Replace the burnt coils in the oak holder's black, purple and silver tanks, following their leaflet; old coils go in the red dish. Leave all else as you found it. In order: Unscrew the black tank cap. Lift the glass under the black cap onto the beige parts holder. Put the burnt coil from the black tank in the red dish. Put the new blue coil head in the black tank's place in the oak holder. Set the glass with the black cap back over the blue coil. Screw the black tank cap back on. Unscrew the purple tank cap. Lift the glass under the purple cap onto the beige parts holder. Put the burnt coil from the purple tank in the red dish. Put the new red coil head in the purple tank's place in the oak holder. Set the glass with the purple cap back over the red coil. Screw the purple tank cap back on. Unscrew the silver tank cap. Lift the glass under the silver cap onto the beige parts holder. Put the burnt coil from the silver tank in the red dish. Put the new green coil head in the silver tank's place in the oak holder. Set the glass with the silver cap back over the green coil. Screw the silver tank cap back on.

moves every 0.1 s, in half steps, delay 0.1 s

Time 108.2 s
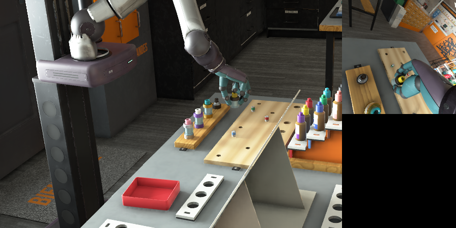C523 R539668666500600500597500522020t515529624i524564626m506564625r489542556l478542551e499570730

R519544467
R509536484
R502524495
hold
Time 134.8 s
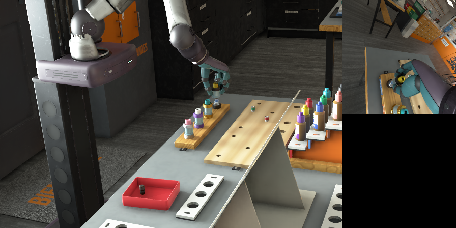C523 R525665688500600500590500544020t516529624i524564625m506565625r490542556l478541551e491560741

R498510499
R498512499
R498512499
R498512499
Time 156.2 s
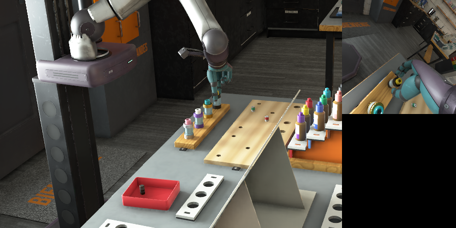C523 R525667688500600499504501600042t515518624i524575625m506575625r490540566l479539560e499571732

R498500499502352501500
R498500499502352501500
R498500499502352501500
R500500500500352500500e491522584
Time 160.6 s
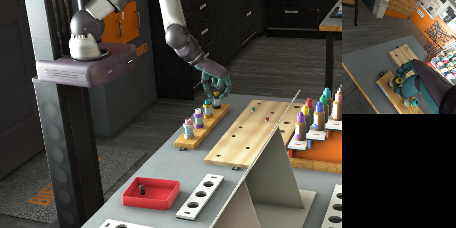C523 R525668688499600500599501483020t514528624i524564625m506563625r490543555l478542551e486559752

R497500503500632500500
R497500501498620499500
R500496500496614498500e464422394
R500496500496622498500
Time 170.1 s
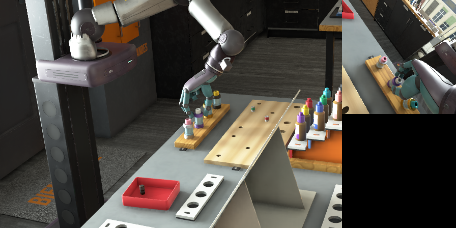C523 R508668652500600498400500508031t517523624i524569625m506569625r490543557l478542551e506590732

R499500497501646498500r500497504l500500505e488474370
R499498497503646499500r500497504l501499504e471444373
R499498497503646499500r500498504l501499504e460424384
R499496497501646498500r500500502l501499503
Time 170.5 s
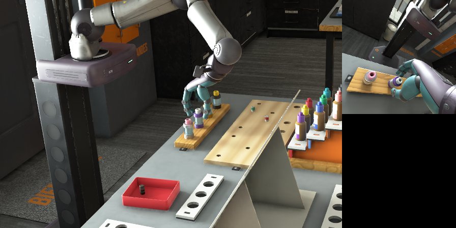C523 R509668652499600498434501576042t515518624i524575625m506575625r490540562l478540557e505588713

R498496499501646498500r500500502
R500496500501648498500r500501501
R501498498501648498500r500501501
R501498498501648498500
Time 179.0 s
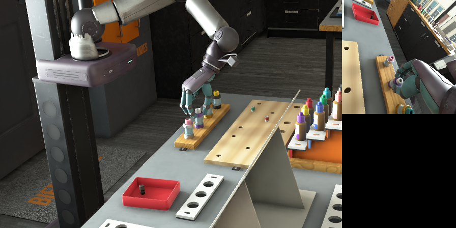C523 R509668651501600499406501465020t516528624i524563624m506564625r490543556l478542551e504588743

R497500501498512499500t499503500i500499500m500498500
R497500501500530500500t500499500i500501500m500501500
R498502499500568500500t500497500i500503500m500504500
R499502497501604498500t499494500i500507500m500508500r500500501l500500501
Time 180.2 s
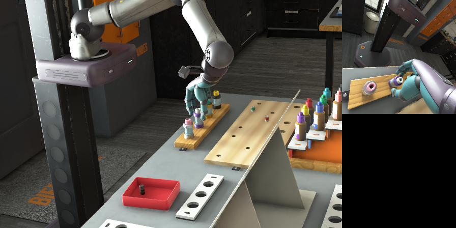C523 R508668651498600498472501596042t515518624i524575625m507575625r490541564l478540558e502582705

R500496500501646498500l501500501
R499498497501646498500r500499501
R499498497501646498500l501499501
R499498497501646498500
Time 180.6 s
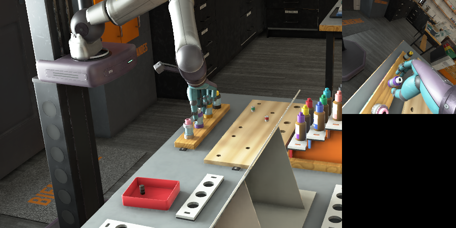C523 R509668651498600500540501592041t515519624i524575625m507575625r490540566l479540559e499577702

R498498499499646497500
R498498499499646497500e488452567
R496498498498646499500
R496498498500646500500
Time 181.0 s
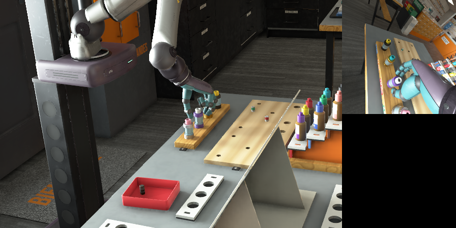C523 R509668651499600501594501535041t515519624i524575625m507575625r490540566l479539560e497569708

R496498500500646500500e488466615
R496500500498644499500
R494500499497644501500e478476628
R496498500497636501500
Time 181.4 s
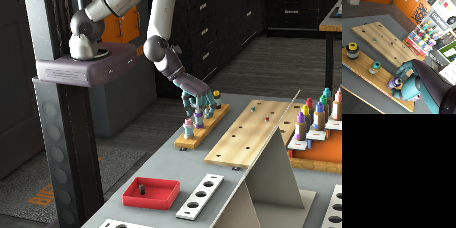C523 R509668651500600503591501458041t515519624i524575625m507575625r490540566l479539560e495563724

R496498500497606501500
R497496501497576501500e473474545
R498498499497552501500
R498498499497542501500
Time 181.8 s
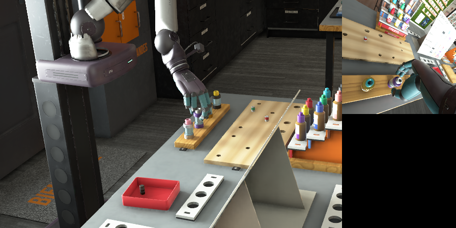C523 R508668651501600502553502415041t515519624i524575625m507575625r490540566l479539560e490558737

R497500501497538501500
R497500501498536499500
R502498496498536499500
R502498495498552499500e431424384
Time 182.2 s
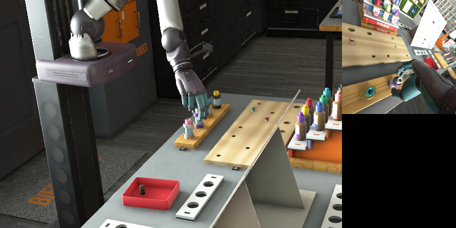C523 R508668652501600501534501406041t515519624i524575625m507575625r490540566l479539560e486553736

R502492495498578499500
R497494501500608500500
R491498509504632502500
R493502510505640502500e531530455
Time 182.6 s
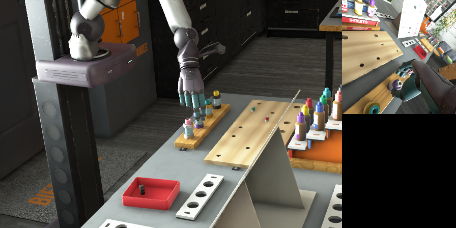C523 R509667650503600498492499400042t515518624i524575625m507575625r490540566l479539560e477543720

R496504509504644502500e546546455
R498504505504644500500
R498502504503646499500
R497502501503646499500
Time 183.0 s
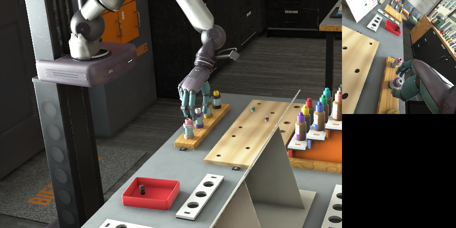C523 R509668651502600498424500435042t515519624i524575625m507575625r490540566l479539560e483549713

R497500501502646501500
R497502501502628501500
R498500499502588501500
hold
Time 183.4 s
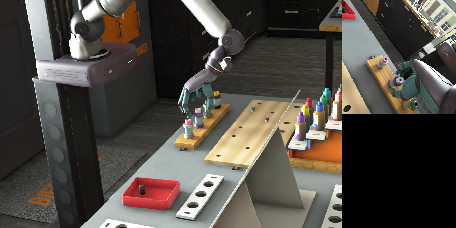C523 R509668652501600498400501504042t515519624i524575625m507575625r490540566l479539560e489558704

hold
hold
hold
hold
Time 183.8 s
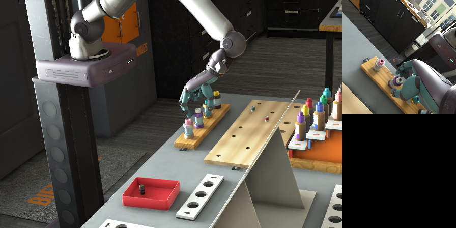C523 R509668652500600498401501517042t515519624i524575625m507575625r490540566l479539560e490561701

R498500499
hold
R498502499
hold
R498500499
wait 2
R498498499500496500500t500509500i500490500m500490500
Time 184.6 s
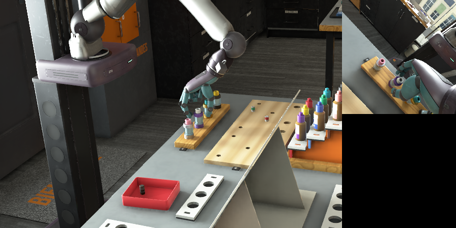C523 R509668651500600498401501517042t515519624i524575625m507575625r490540566l479539560e490561701

R498498499500494500500t500512500i500488500m500488500
R498498499500490500500t500505500i500495500m500495500
R498498499500486500500t500504499i499499499m499498499r500500499l500500499
R498498499500470500500t501511496i499496498m499495497r500500497l500500498
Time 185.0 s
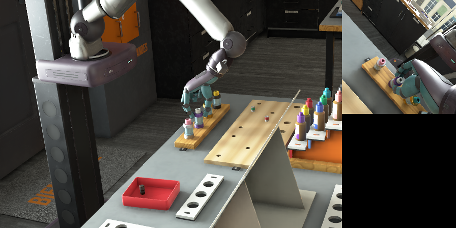C523 R509668651500600498401500514025t515527625i524566626m507568626r490540566l479539560e490561701

R498498499500448500500t502519494i499492497m499491496l501500497e490480522
R496498500500414500500t501514496i499494499m500493497r500500497
R496496500500384500500t500511497r500500497l501501497
R496496500500364500500t499511497i499496499r500500497
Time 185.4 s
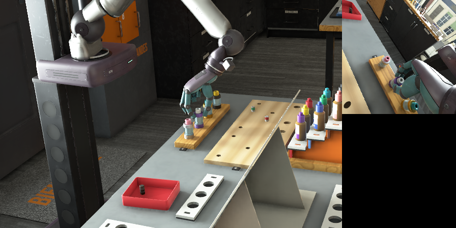C523 R509668651501600499401501483021t516529624i523564625m506566625r490540562l479539557e489558705

R496496500500354500500t499514496i499495499m500493498r500500497l500500498
R496496498500350500500t500517495m500492497r500500497l500500498e448438547
R496496498498350499500t500519494i499494498l500500498
R495496496497350501500r500501498l500501498
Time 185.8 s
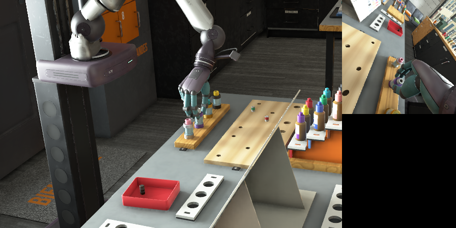C523 R509668651502600500442501418021t516528624i523563625m506565624r490540559l479540553e483549714

R495496496498352499500
R495498498500368500500t499521493i500497499m500494498l500501499
R491500500502386501500t499521494r499501499l500501499
R491500500502400501500m500496499e560562590
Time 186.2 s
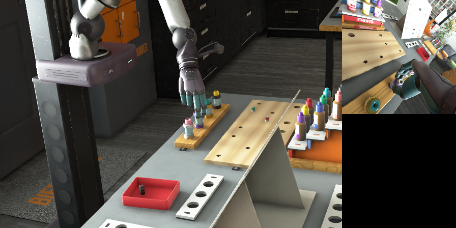C523 R509668651502600501516500401021t516526624i523561624m506563624r490541557l479541552e478543721

R492496499500394500500r500501499l500501499e563568554
R495496496498378499500t498521493i499496499r500502499e554560496
R497496492496362498500i499494499m500493498
R497496492497354497500t497519493e534540404
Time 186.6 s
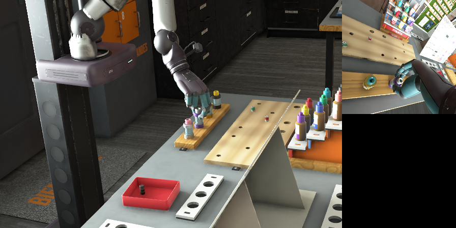C523 R509668652500600502569502428021t517528624i523563624m506565625r490543556l478542551e486552730

R499498493499352497500
R499498493501350498500
R499498493501350498500e518546390
R497498492503350499500
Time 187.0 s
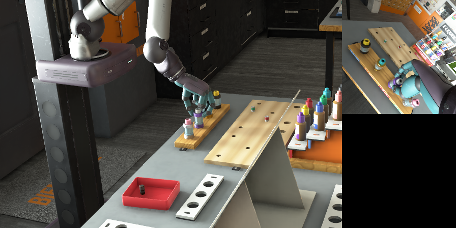C523 R509668652498600501600502500021t517527624i523562625m506564624r490543556l478542551e491558716

R499498493503350499500
R499498493503350499500t496521493i499495498m501495498
R499498493503350499500
R501498494501350498500e525560469
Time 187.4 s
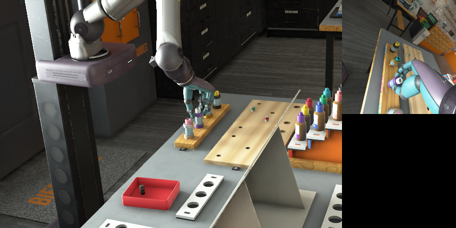C523 R508668652498600500568501573021t516528624i524563625m506565625r490543556l478542551e493565702

R502500496501350498500t497519494i499493498
R503500497500348500500
R503500499500348500500t498517495m499491497
R503500499500348500500
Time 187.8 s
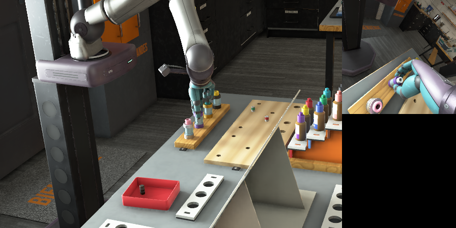C523 R508668651499600499494501600021t514530623i524564625m507567625r490543556l478542551e497573699

R503500499500350500500e529530568
R503500499499350502500t500517494m500491497
R502500501499348502500e524518614
R502500501499348502500e523530640
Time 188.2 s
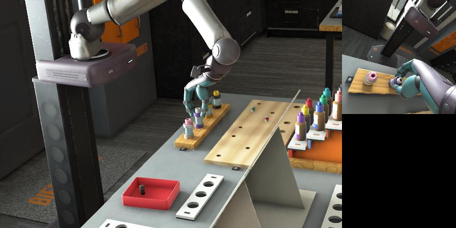C523 R509668651500600498423501564021t513530624i524564625m506566625r490543556l478542551e501578708

R500500500499348502500t502517495e521554669
R500500500499350502500e511568682
R499498502499380502500e500556647
R498498499497424501500
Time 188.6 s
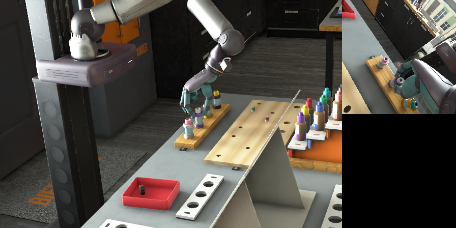C523 R509668651501600499401501488021t513529624i524563624m506566625r490543556l478542551e504583731

hold
Rt501519494m500493497
R498500499
hold
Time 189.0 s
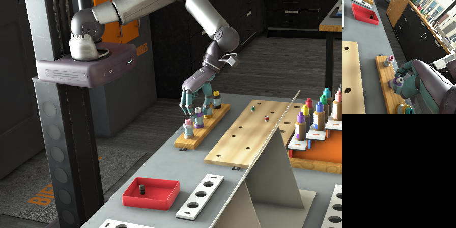C523 R509667651501600499406500466021t514529624i524563625m506566625r490543556l478542551e503587742

Rt501512497i499496499m500495499
R498498499t500503500i500499500m500499500
Rt500498500i500501500m500501500
Rt500497500i500504500m500503500
R498498499500510500500t500494500i500507500m500507500r500500501l500500501
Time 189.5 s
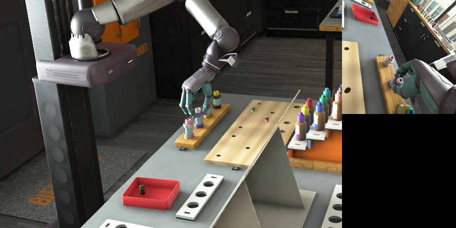C523 R509667652501600499406500465023t514527624i524564625m506567625r490543556l478542551e503587743

R499500497500540500500t501492500i500509500m500508500r500498504l500498504
R497500497501576498500m500505500r500499503l500499503
R497502497501610498500r500498506l500499504
R496502498501632498500r500500504l500500503
